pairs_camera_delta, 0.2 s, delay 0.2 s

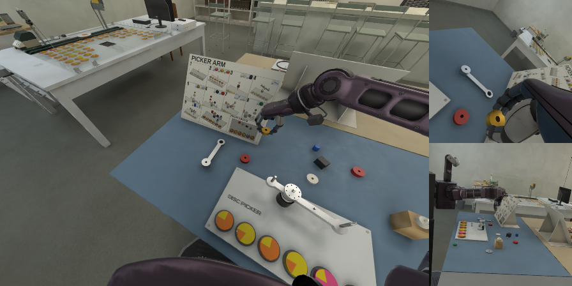R 170 -43 471, 1 63 78, -88 -36 30, 21, tips 13 21 104, 20 55 105, 5 56 105, -9 35 47, -18 35 43. Base. Camera 511, 0 -63 -78

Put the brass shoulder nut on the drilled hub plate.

position x=-20 y=+19 z=+8 rotation rx=-0.2 ry=-4.1 rz=-4.2 grip=-15 thumb thumb_x=+2 thumb_y=+17 thumb_z=-5 index index_x=-1 index_y=-8 index_z=-2 middle middle_x=+0 middle_y=-8 middle_z=-3 ring ring_x=+0 ring_y=+0 ring_z=+0 little little_x=+0 little_y=+0 little_z=+0 | base forward=+0 left=+0 turn_left=+0.0
